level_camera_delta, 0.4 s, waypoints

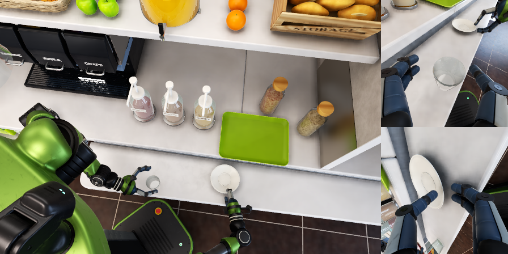R 181 1375 202, -9 75 66, 9 67 -74, 26, tips 0 -22 146, 12 21 147, -12 21 146. L -197 1299 261, 81 50 31, 35 0 -93, 98, tips 0 58 146, 12 -57 147, -12 -57 147. Camera 1402, -1 92 38, 100 1 0

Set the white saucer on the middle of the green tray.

R498499511500500500501t500500499i500500500m500501500 L500500500500500500501t500500500i500500500m500500500
